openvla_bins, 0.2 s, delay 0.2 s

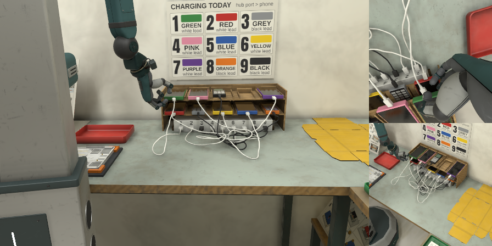R -51 -92 1069, 80 17 57, -40 86 32, 9, tips 18 30 107, 18 64 108, 7 44 74. Base. Camera 1178, -3 -96 -29

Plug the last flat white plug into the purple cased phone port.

128 128 128 128 128 128 25 128 128 128 128 128 128 128 128 128 128 128 128
